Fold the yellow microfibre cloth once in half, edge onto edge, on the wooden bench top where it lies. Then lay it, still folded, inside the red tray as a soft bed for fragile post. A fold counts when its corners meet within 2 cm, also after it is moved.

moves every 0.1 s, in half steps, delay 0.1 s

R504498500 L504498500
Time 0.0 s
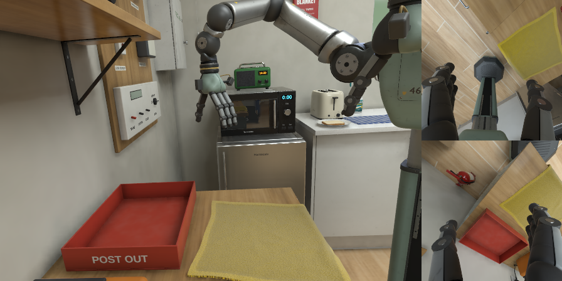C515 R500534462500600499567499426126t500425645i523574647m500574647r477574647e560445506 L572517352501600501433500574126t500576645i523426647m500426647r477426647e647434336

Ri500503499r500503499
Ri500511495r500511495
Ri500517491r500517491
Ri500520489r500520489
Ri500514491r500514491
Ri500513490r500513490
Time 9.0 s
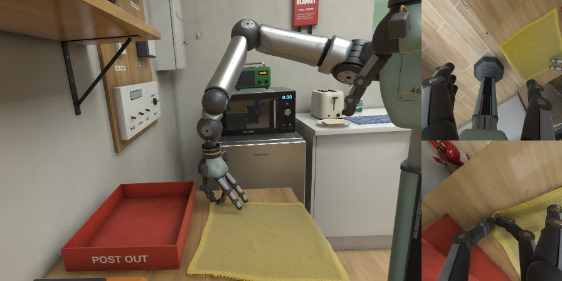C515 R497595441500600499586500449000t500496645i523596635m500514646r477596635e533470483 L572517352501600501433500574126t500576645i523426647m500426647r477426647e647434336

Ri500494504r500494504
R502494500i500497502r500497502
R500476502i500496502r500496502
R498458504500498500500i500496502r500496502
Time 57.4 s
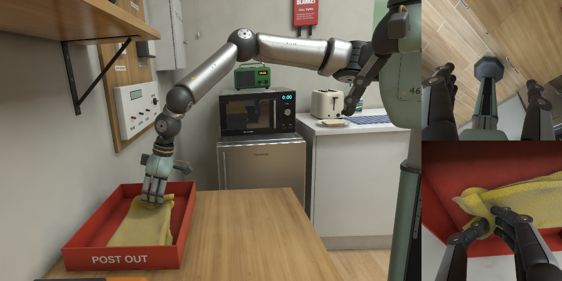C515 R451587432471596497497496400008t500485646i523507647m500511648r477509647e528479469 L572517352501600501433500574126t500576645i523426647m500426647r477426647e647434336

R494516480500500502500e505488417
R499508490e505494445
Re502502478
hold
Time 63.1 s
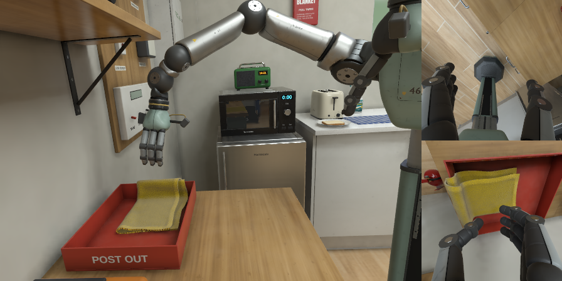C515 R454556437483597481495480402030t500475645i523523647m500523647r477523647e537457476 L572517352501600501433500574126t500576645i523426647m500426647r477426647e647434336

R501490422483500508500
R500492430484502505500
R501494440486502503500
R502494452488500505500
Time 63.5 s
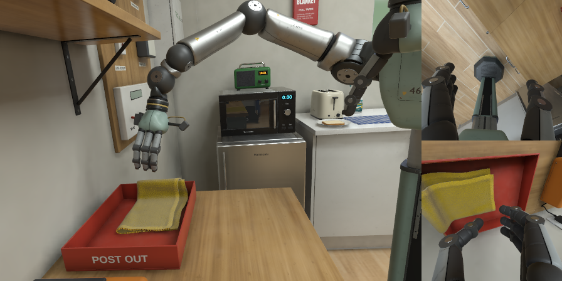C515 R454554420479593470495468405030t500475645i523523647m500523647r477523647e537458475 L572517352501600501433500574126t500576645i523426647m500426647r477426647e647434336

R503496472
hold
hold
hold
R502500502 L504502500
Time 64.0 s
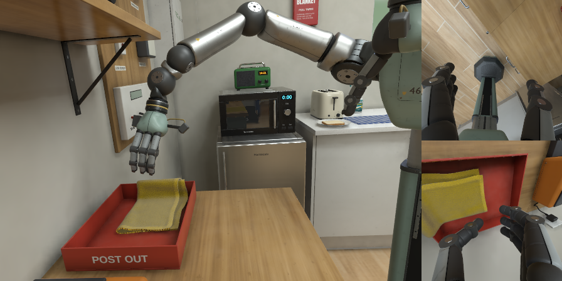C515 R454554415478591466496465407030t500475645i523523647m500523647r477523647e536459475 L572517352501600501433500574126t500576645i523426647m500426647r477426647e647434336

R502510502e495518494 L504512500e494516503
R504524500e497532494 L504526500e494530503
R504536500e497542494 L504538500e494540503
R502544500e495548494 L502546500e494546499
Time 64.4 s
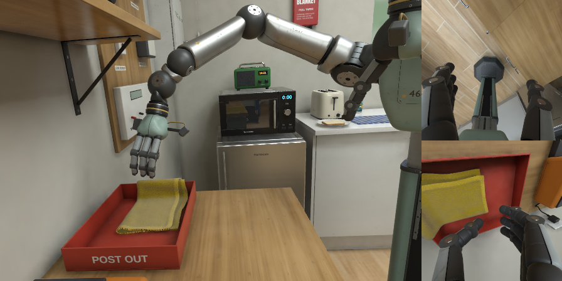C515 R454557415478591466496465407030t500475645i523523647m500523647r477523647e536462475 L572520352501600501433500574126t500576645i523426647m500426647r477426647e647437335

R502546500e495550494 L504548500e494546499
R504542500e495548494 L504544500e494546501
R504536500e497544494 L504538500e496542502
R504536502e497544494 L504538500e494542503
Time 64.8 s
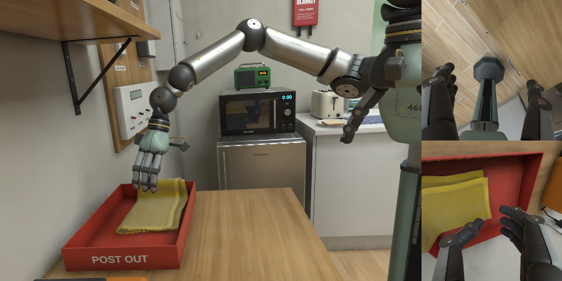C515 R454567415478591466496465407030t500475645i523523647m500523647r477523647e535472475 L572530352501600501433500574126t500576645i523426647m500426647r477426647e647446335

R504534502e497544494 L504536500e494542503
R504538500e497546494 L504540500e494544503
R504540500e497546494 L504540500e494544503
R502540500e497548494 L504542500e494544503
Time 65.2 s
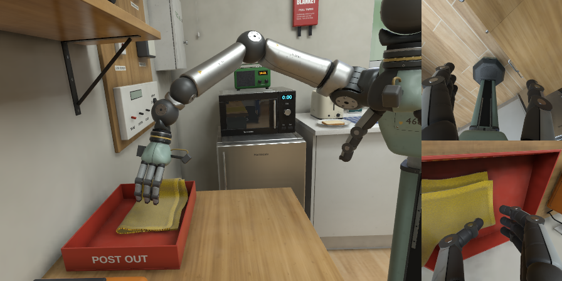C515 R454576415478591466496465407030t500475645i523523647m500523647r477523647e535481475 L572539352501600501433500574126t500576645i523426647m500426647r477426647e647455335

R502534500e497544494 L502538502e496542504
R504534500e497544494 L504536502e496542504
R504528500e500540496 L504528500e497538508
R504514500e500526496 L504514500e497524506
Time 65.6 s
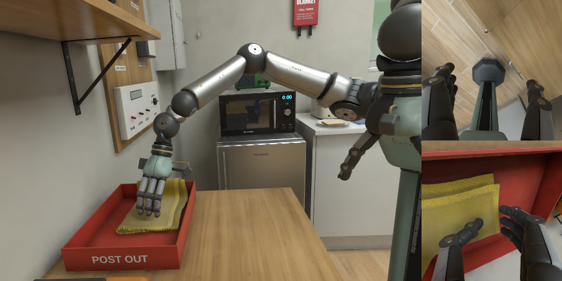C515 R454585415478591466496465407030t500475645i523523647m500523647r477523647e535490475 L572548352501600501433500574126t500576645i523426647m500426647r477426647e647465335

L504504500e496510504
hold
hold
hold
